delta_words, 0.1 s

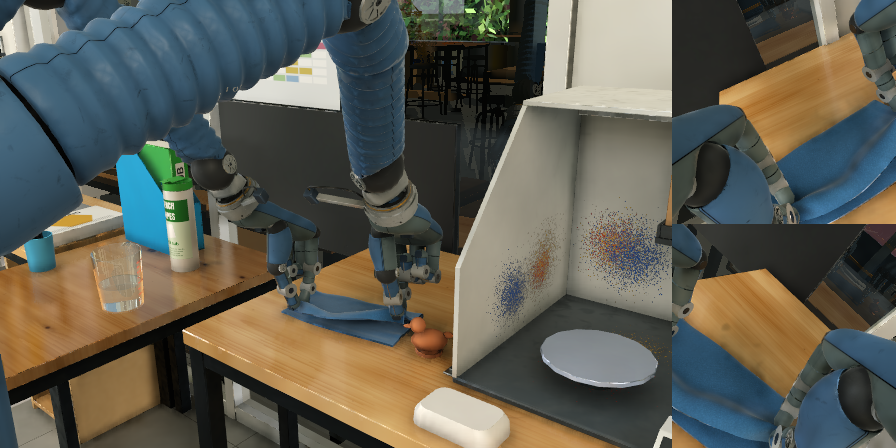R 102 526 1125, 2 100 -8, 45 6 89, 0, tips 27 62 197, 30 88 199, 11 72 101, -18 69 90. L -91 555 1239, 9 98 -16, -65 -7 -75, 0, tips 27 -61 197, 31 -87 199, 11 -70 110, -19 -66 97. Camera 585, -1 31 95, 100 3 0

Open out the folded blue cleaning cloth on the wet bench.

R right 0 tipaway 0t502525491i504477491m500500500r500500500 L up 2t502476491i504523490m500500495r500499496
